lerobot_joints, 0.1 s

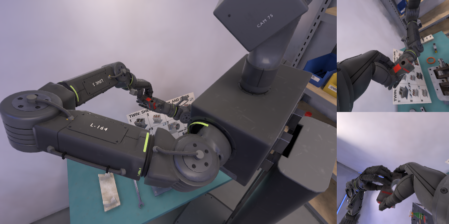R joints 17 33 -59 105 50 37 99, 436 3 459, 3 74 67, 100 2 -6, 81, tips 12 -11 103, 17 90 103, 3 90 105, -11 91 102, -24 86 87. L joints 110 35 -114 110 -57 39 148, 438 10 470, -1 -1 -100, 0 100 -1, 14, tips 13 -27 104, 17 -53 105, 4 -53 105, -11 -53 102, -24 -52 92. Torso joints 944. Base. Camera -23 361 976, 48 -50 -72, -75 -66 -4
{"right_j1.pos": 16.7, "right_j2.pos": 32.8, "right_j3.pos": -59.4, "right_j4.pos": 105.0, "right_j5.pos": 50.0, "right_j6.pos": 36.7, "right_j7.pos": 99.0, "right_grip.pos": 100, "right_thumb_x.pos": 11.8, "right_thumb_y.pos": -11.4, "right_thumb_z.pos": 102.7, "right_index_x.pos": 16.6, "right_index_y.pos": 89.9, "right_index_z.pos": 103.2, "right_middle_x.pos": 2.9, "right_middle_y.pos": 90.0, "right_middle_z.pos": 105.0, "right_ring_x.pos": -11.1, "right_ring_y.pos": 90.6, "right_ring_z.pos": 101.8, "right_little_x.pos": -23.6, "right_little_y.pos": 85.7, "right_little_z.pos": 87.0, "left_j1.pos": 110.2, "left_j2.pos": 34.6, "left_j3.pos": -114.3, "left_j4.pos": 109.7, "left_j5.pos": -57.5, "left_j6.pos": 39.1, "left_j7.pos": 147.7, "left_grip.pos": 17, "left_thumb_x.pos": 13.2, "left_thumb_y.pos": -26.5, "left_thumb_z.pos": 103.8, "left_index_x.pos": 17.4, "left_index_y.pos": -53.1, "left_index_z.pos": 105.0, "left_middle_x.pos": 3.7, "left_middle_y.pos": -53.3, "left_middle_z.pos": 104.7, "left_ring_x.pos": -10.5, "left_ring_y.pos": -53.2, "left_ring_z.pos": 102.0, "left_little_x.pos": -23.7, "left_little_y.pos": -52.3, "left_little_z.pos": 91.5, "t1.pos": 944.1, "forward.pos": 0.0, "left.pos": 0.0, "turn_left.pos": 0.0}

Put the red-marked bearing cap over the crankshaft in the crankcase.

{"right_j1.pos": 16.5, "right_j2.pos": 32.7, "right_j3.pos": -59.2, "right_j4.pos": 105.2, "right_j5.pos": 50.2, "right_j6.pos": 36.6, "right_j7.pos": 98.7, "right_grip.pos": 92, "right_thumb_x.pos": 12.1, "right_thumb_y.pos": 18.5, "right_thumb_z.pos": 106.3, "right_index_x.pos": 16.1, "right_index_y.pos": 71.6, "right_index_z.pos": 106.7, "right_middle_x.pos": 4.1, "right_middle_y.pos": 78.8, "right_middle_z.pos": 106.2, "right_ring_x.pos": -10.0, "right_ring_y.pos": 85.0, "right_ring_z.pos": 103.2, "right_little_x.pos": -23.5, "right_little_y.pos": 85.9, "right_little_z.pos": 87.0, "left_j1.pos": 110.4, "left_j2.pos": 34.6, "left_j3.pos": -114.4, "left_j4.pos": 109.7, "left_j5.pos": -57.6, "left_j6.pos": 38.9, "left_j7.pos": 148.0, "left_grip.pos": 0, "left_thumb_x.pos": 16.4, "left_thumb_y.pos": -56.4, "left_thumb_z.pos": 89.9, "left_index_x.pos": 17.3, "left_index_y.pos": -35.1, "left_index_z.pos": 98.0, "left_middle_x.pos": 4.0, "left_middle_y.pos": -44.8, "left_middle_z.pos": 101.4, "left_ring_x.pos": -9.9, "left_ring_y.pos": -49.0, "left_ring_z.pos": 100.3, "left_little_x.pos": -23.6, "left_little_y.pos": -50.1, "left_little_z.pos": 91.0, "t1.pos": 944.3, "forward.pos": 0.0, "left.pos": -0.1, "turn_left.pos": 0.0}
